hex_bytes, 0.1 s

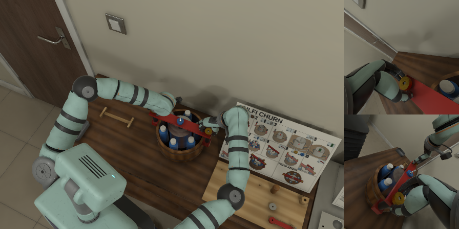R 110 1147 583, 0 100 1, -91 0 42, 36, tips 13 15 104, 18 64 106, 3 64 105. L -122 1147 692, 0 100 0, 68 0 -73, 36, tips 12 -15 104, 18 -64 105, 3 -64 105. Base. Camera 1352, -3 86 50, 100 4 0

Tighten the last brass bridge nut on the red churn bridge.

7FB8038028008008008BF8008008008008008008008008008037FB8038008008008E1800800800800800800800800800800800800
